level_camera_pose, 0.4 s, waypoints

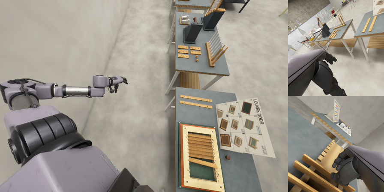R 401 906 -506, -1 100 -7, -13 -7 -99, 14, tips 15 33 124, 22 61 125, 5 61 126, -11 40 66, -27 38 60. L -188 694 384, 0 100 0, -67 0 -74, 96, tips 15 12 123, 26 -105 124, 5 -106 125, -16 -106 122, -40 -102 103. Base. Camera 954, 0 92 40, 100 0 0
R600726124499600493487493401014t500500500i500500500m500500500r500500500l500500500 L453674346500600500433500426096t500500500i500500500m500500500r500500500l500500500 B500500500

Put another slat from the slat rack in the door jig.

R601721124499600494487494401014t500499500m500501500
